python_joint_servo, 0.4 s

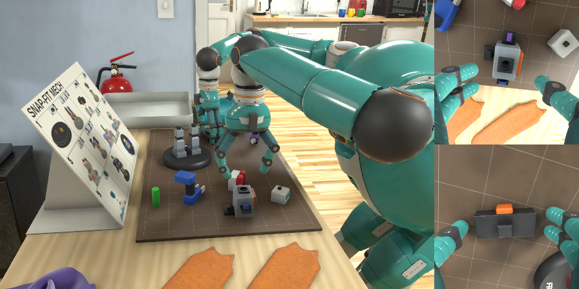R joints 109 66 -76 105 -85 86 130, 510 -173 858, 0 0 -100, -39 92 0, 88, tips 0 -53 145, 12 52 147, -12 52 147. L joints 108 83 -61 121 -75 97 -106, 433 234 945, 0 1 -100, -99 -16 -1, 63, tips 0 41 145, 12 -40 147, -12 -40 147. Torso joints 377. Base. Camera 512 914 1302, -2 -91 -41, -100 2 1
right.servo_j([1.907, 1.155, -1.318, 1.825, -1.478, 1.508, 2.264])
right.gripper.move(0.088)
right.move_thumb(0.000, -0.053, 0.145)
right.move_index(0.012, 0.052, 0.147)
right.move_middle(-0.012, 0.052, 0.147)
left.servo_j([1.887, 1.444, -1.066, 2.106, -1.311, 1.692, -1.845])
left.gripper.move(0.063)
left.move_thumb(0.000, 0.041, 0.145)
left.move_index(0.012, -0.040, 0.147)
left.move_middle(-0.012, -0.040, 0.147)
torso.move(0.377)
base.move(0.000, 0.000, 0.000)

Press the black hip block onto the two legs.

right.servo_j([1.901, 1.154, -1.320, 1.825, -1.484, 1.503, 2.264])
left.servo_j([1.861, 1.447, -1.062, 2.112, -1.322, 1.672, -1.934])
left.gripper.move(0.064)
